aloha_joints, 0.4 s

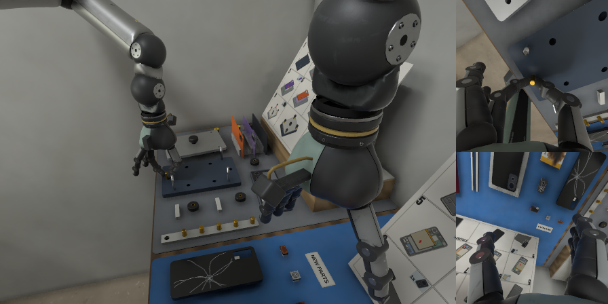R joints 120 47 -123 133 -69 7 82, 398 -220 193, 0 0 -100, 0 100 0, 126, tips 0 -75 145, 23 74 147, 0 74 147, -23 74 147. L joints 92 53 -123 125 -63 -17 -76, 372 253 38, 0 0 -100, 58 -81 0, 6, tips 0 13 145, 23 -82 143, 0 -10 147, -23 -82 143. Torso joints 756. Base. Camera 188 -349 464, 46 71 -53, 82 -57 -5
[1.599, 0.920, -2.145, 2.182, -1.091, -0.295, -1.333, 0.04, 0.000, 0.013, 0.145, 0.023, -0.082, 0.143, 0.000, -0.010, 0.147, -0.023, -0.082, 0.143, 2.091, 0.814, -2.155, 2.316, -1.197, 0.130, 1.423, 1.00, 0.000, -0.075, 0.145, 0.023, 0.074, 0.147, 0.000, 0.074, 0.147, -0.023, 0.074, 0.147, 0.756, 0.000, 0.000, 0.000]

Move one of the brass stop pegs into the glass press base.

[1.589, 0.912, -2.146, 2.168, -1.083, -0.298, -1.340, 0.00, 0.000, 0.008, 0.143, 0.023, -0.081, 0.144, 0.000, -0.002, 0.143, -0.023, -0.081, 0.144, 2.091, 0.814, -2.155, 2.316, -1.197, 0.130, 1.423, 1.00, 0.000, -0.075, 0.145, 0.023, 0.074, 0.147, 0.000, 0.074, 0.147, -0.023, 0.074, 0.147, 0.756, 0.000, 0.000, 0.000]
